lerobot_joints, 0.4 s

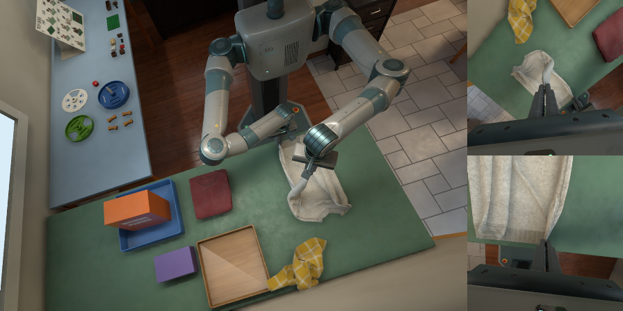R joints 89 25 -111 136 75 -80 112, 378 -103 49, 0 -8 -100, 2 -100 8, 4. L joints 104 1 -84 68 100 -100 34, 644 -83 328, 0 0 -100, -56 -83 0, 4. Torso joints 683. Base. Camera 898 -292 1244, -40 -4 -91, 27 95 -16
{"right_j1.pos": 89.3, "right_j2.pos": 24.5, "right_j3.pos": -111.4, "right_j4.pos": 135.8, "right_j5.pos": 75.1, "right_j6.pos": -80.2, "right_j7.pos": 112.2, "right_grip.pos": 3, "left_j1.pos": 103.7, "left_j2.pos": 0.9, "left_j3.pos": -84.4, "left_j4.pos": 67.7, "left_j5.pos": 100.4, "left_j6.pos": -100.2, "left_j7.pos": 34.2, "left_grip.pos": 3, "t1.pos": 682.7, "forward.pos": 0.0, "left.pos": 0.0, "turn_left.pos": 0.0}

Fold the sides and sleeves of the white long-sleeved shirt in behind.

{"right_j1.pos": 89.9, "right_j2.pos": 17.6, "right_j3.pos": -111.1, "right_j4.pos": 132.2, "right_j5.pos": 79.4, "right_j6.pos": -83.9, "right_j7.pos": 114.8, "right_grip.pos": 5, "left_j1.pos": 103.9, "left_j2.pos": 5.7, "left_j3.pos": -84.4, "left_j4.pos": 72.6, "left_j5.pos": 101.2, "left_j6.pos": -100.5, "left_j7.pos": 36.9, "left_grip.pos": 5, "t1.pos": 681.8, "forward.pos": -0.2, "left.pos": 0.0, "turn_left.pos": 0.0}
